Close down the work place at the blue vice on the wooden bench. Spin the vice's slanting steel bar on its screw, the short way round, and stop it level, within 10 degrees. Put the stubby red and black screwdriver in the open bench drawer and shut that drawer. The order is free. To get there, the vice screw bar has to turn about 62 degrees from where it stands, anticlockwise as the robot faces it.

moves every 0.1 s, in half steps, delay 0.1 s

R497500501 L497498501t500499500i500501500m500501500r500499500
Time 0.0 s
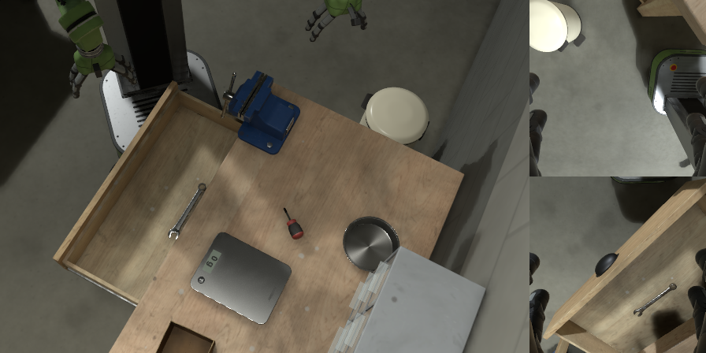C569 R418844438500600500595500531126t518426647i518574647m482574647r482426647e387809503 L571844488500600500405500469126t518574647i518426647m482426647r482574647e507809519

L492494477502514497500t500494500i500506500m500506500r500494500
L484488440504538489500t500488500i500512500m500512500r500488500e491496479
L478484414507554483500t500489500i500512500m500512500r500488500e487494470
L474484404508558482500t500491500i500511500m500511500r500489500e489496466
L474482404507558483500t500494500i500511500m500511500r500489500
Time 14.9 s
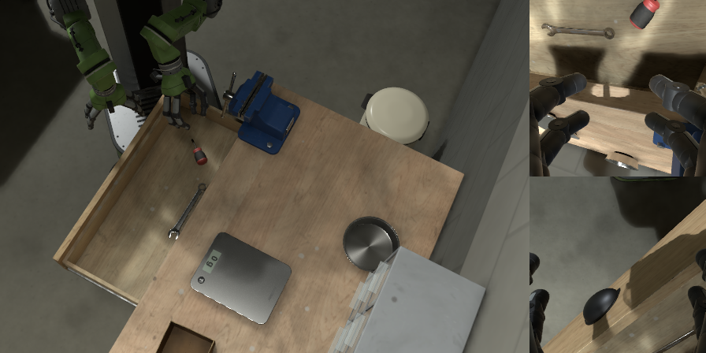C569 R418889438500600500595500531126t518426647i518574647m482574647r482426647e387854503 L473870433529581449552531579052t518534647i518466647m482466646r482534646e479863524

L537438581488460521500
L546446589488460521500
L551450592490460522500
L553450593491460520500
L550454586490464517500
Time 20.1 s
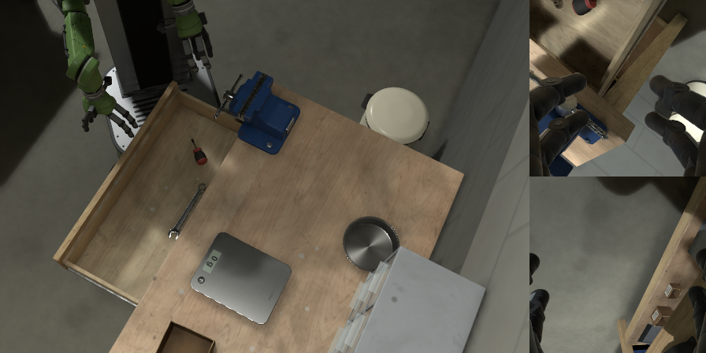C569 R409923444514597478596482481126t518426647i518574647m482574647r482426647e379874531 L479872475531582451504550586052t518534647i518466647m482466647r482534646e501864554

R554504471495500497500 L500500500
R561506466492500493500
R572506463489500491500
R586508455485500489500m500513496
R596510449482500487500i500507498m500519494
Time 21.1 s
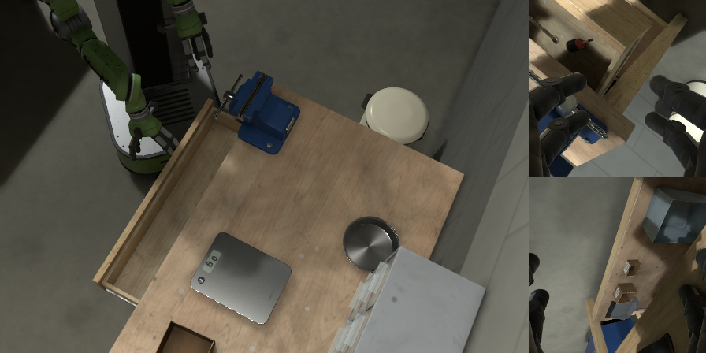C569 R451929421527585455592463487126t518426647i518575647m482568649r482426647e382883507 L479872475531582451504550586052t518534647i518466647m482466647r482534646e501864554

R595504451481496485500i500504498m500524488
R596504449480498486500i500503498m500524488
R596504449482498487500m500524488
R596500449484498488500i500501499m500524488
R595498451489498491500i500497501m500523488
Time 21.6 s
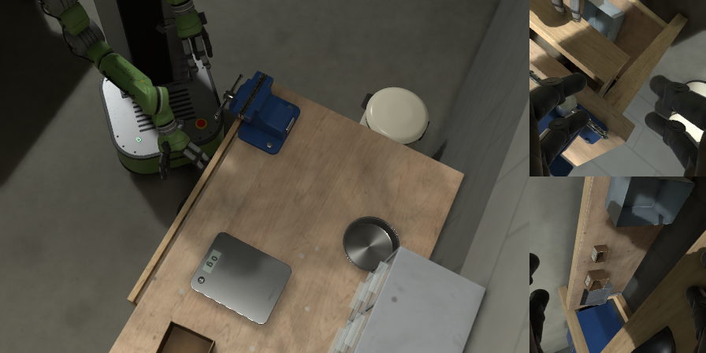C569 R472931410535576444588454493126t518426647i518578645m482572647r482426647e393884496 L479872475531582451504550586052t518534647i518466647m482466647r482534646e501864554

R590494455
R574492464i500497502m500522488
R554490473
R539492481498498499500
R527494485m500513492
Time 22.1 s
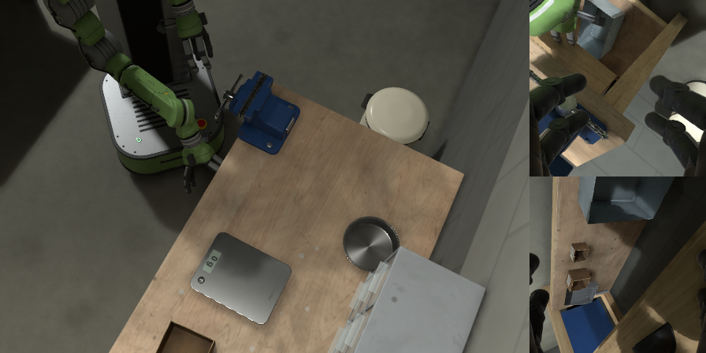C569 R488931402536574443588452494126t518426647i518575647m482581643r482426647e406882486 L480872474531582451504550587052t518534647i518466647m482466647r482534646e501864554

R517494491m500512493
Rm500511494
Rm500512494
R508496493m500511494
R502496497m500511495
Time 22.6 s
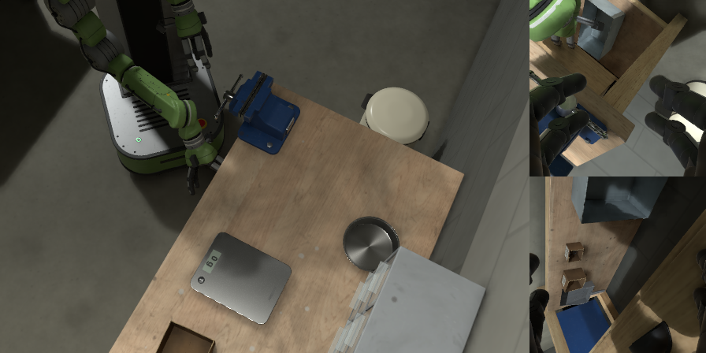C569 R490931401538572442587450495126t518426647i518574647m482577645r482426647e406882486 L479872475531582451504550586052t518534647i518466647m482466647r482534646e501864554

R464498514
R425496535m500511495
R398488550m500497501
R401474549m500489505
R434478531m500488505
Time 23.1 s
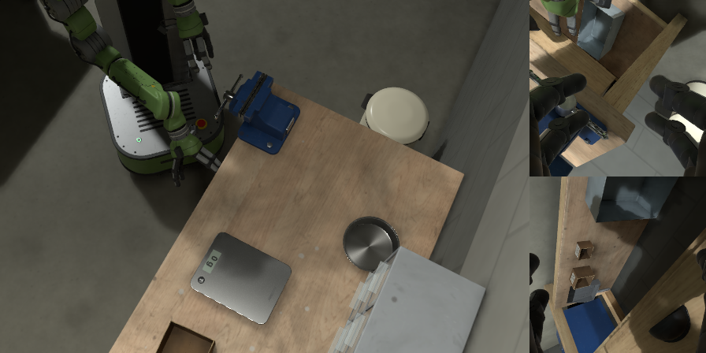C569 R473928410537573443587451495126t518426647i518574647m482582643r482426647e392884497 L480872474531582451504550586052t518534647i518466647m482466647r482534646e501864554

hold
R496500500m500496502
hold
hold
hold
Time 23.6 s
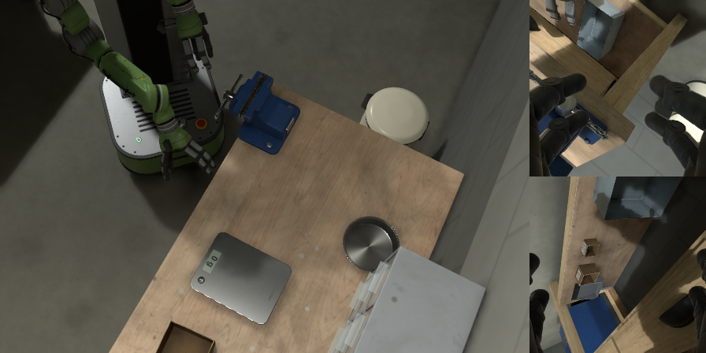C569 R470927411537573443587452495126t518426647i518574647m482574647r482426647e390884499 L480872474531582451504550587052t518534647i518466647m482466647r482534646e501864554

R496498502
R496498502
R497498501
hold
hold
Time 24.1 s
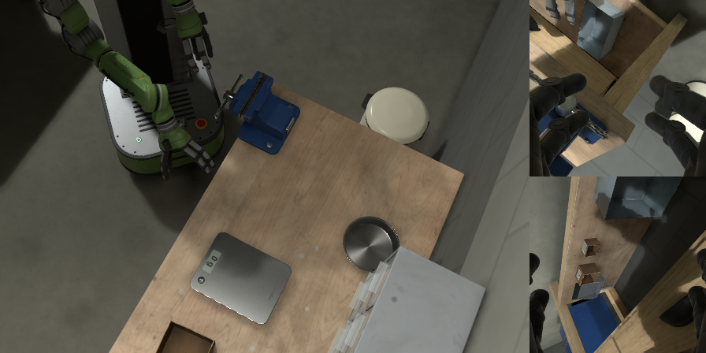C569 R469927411537573443587452495126t518426647i518574647m482574647r482426647e389884499 L480872474531582451504550587052t518534647i518466647m482466647r482534646e501864554

hold
hold
hold
hold
hold
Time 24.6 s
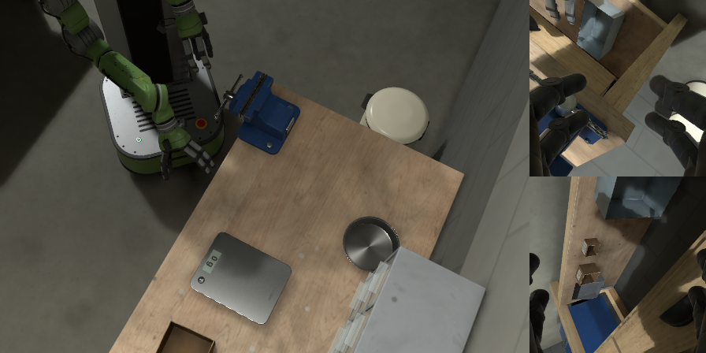C569 R469927411537573443587452495126t518426647i518574647m482574647r482426647e389884499 L480872474531582451504550586052t518534647i518466647m482466647r482534646e501864554

done
